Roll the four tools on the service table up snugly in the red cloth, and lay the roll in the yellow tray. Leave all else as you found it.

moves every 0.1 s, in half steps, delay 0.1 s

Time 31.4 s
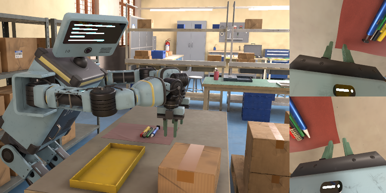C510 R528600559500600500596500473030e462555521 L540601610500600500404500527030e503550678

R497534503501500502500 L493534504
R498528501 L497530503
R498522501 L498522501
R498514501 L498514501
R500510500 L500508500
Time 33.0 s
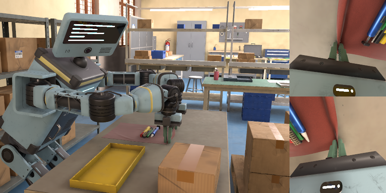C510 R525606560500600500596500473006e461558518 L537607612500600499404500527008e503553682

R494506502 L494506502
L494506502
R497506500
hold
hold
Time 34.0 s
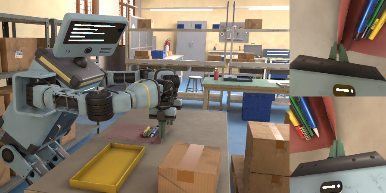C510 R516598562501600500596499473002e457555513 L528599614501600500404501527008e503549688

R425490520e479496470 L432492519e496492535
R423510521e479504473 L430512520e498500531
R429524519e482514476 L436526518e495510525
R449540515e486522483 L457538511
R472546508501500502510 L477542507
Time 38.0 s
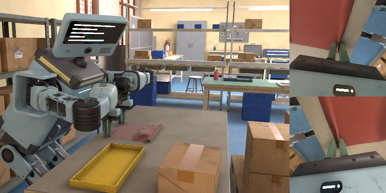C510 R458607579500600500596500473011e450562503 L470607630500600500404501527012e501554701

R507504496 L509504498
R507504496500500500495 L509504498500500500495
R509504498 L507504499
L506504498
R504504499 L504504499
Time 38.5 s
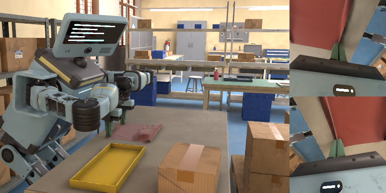C510 R460607578500600500596500473002e449562503 L471607630500600500404500527002e501554701

hold
hold
hold
R516478494 L517476496
R533452490 L536450490
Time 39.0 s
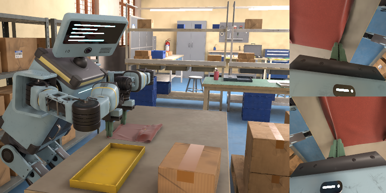C510 R461605578500600500596500473002e449561503 L473605629500600500404500527002e501553701

R543440489 L546438486
R549444487 L549442487
R564454482 L567450482
R578464477e505474506 L583460476500500500500
R588474477e507460508 L591474474e500486484
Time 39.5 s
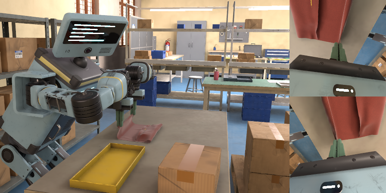C510 R477592573499600500596501473002e450553503 L489591625499600500404499527002e501546701

R590482475e509464513 L594484474
R590494475e512488514 L593494476
R587506475e517504520 L591506474
R585514476499500498500e517508520 L588514474
R584520478e519506526 L587522475
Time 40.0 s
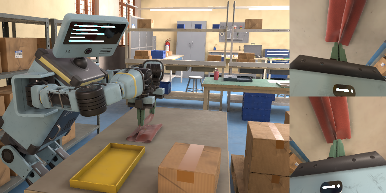C510 R498590568499600501596501473002e453550507 L512589619499600500404499527002e502546695

R581526478e522510529 L585528476
R581528478e521508530 L585528476
R578534477 L581534478
R571534481 L574534478
R542546490 L542548487
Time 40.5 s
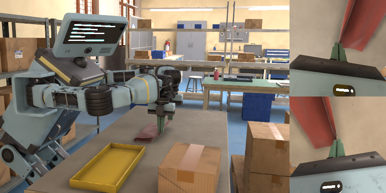C510 R521598561499600501596501473002e460553517 L536598612499600500404499527002e503550682

R511550498499500498510 L512552495500500497510
R498534501499500498507 L500536500500500497507
R500514500500500497507 L502514499500500500504
R504504499 L504502499
R506504498500500500508 L506502498500500500512
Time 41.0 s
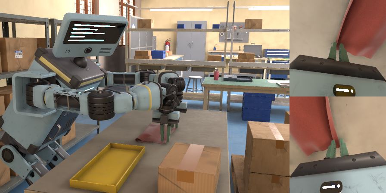C510 R523605560500600500596500473016e460556517 L538605612499600500404499527015e503554680

R510502499 L507504496
R511502498 L510504496
R515502495 L515502495
R515496495500500500511 L516494497500500500512
R500468500 L498466501
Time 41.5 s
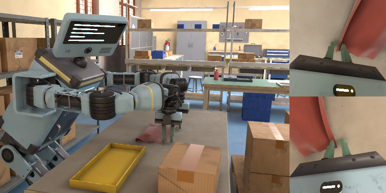C510 R527605560500600500596500473033e462556520 L541605611499600500404499527034e503554678

R480440507500500500524e494466490 L477440507500500500524e500466518
R457452511 L455454512e499470533
R442486516500500500533 L439486518500500500533
R438504517 L433504518
R436506518501500502532 L435506519500500500532
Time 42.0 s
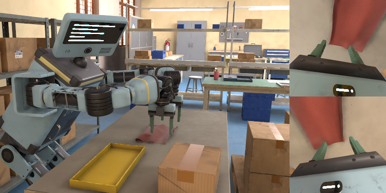C510 R515597563500600500596500473080e458553513 L529597614500600500404500527081e503550687

R435504517 L432506519
R439502515 L436504518
R462502511 L461502513
hold
R500502500
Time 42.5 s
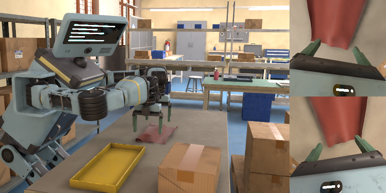C510 R503598566500600500596500473103e454554508 L516598618500600500404500527104e502551693

hold
hold
R501500502
R501500504 L501500502 B500499500
R502500506 L502500506 B500497500
R502500509 L502500509 B500495500
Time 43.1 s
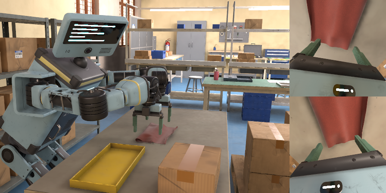C510 R504598566500600500596500473103e455554508 L517598618500600500404500527104e502551693

R504500510 L502500509 B500494500
R503500513 L503500513 B500493500
R505500515e508492512 L504500517 B500493500
R504500517 L504500517 B500492500
R506498519 L504500517 B500490500
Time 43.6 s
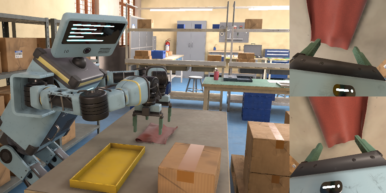C510 R504598566500600500596500473103e456553508 L517598618500600500404500527104e501551693

R504502520 L506502522 B500489501
R506500522 L507500523 B500488501
R507500526 L508500525 B500487500
R508500525 L507500526 B500486500
R507500526 L507500526e494494524 B500486500
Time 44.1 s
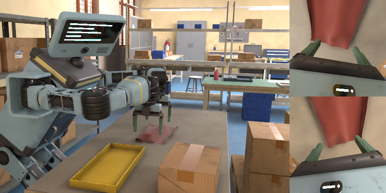C510 R504598566500600500596500473103e457553506 L517598618500600500404500527104e497551692

R508500528 L508500528 B499485500
R509498532 L509500529 B499485500
R508498530 L508498530 B500484501
R509500532 L509500532 B500484501
R509502532e512492526 L510500533 B500483500
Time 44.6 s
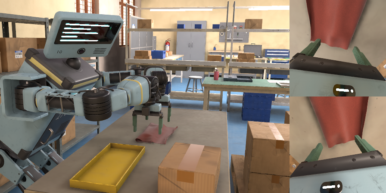C510 R504598567500600500596500473103e459554506 L516598618500600500404500527104e493551691

R507500533 L509500532 B500483500
R507498533 L509500532 B500483500
R510500533 L510500533 B500483501
R510500533 L509500535 B500483501
R509500532 L507500533 B500483500
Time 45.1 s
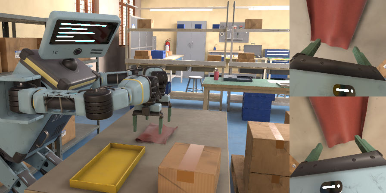C510 R504598567500600500596500474103e460552505 L517598618500600500404500527104e487552690

R509500532 L509500532 B500483500
R509502532 L509500532 B500483500
R508502530 L509500532e489494520 B500484501
R508500530 L508500530 B499484500
R508500530 L509500529 B499485500
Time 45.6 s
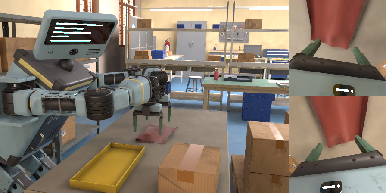C510 R504598567500600500596500474103e460552505 L517598618500600500404500527104e483552687

R506500529 L508500528 B500486500
R507500526 L507500526 B500486501
R508500525 L507502526 B500487501
R506498522 L506500522 B500488500
R506498522 L506498522 B500489500
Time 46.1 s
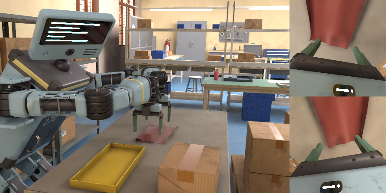C510 R504598567500600500597500474103e459552505 L516598619500600500404500527104e477552684

R507502520 L507500520 B500490500
R504502517 L506500519 B500491500
R503500516 L503500516 B500492500
R503500513 L503500513 B500493500
R504500510 L504502510 B500494500
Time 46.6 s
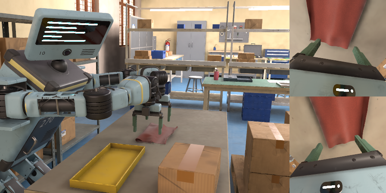C510 R504598567500600500596500474103e459552506 L516598619500600500404500527104e474552682

R502500509 L502502509 B500495500
R501500507 L501500507 B500496500
R501500504
R501500502
hold
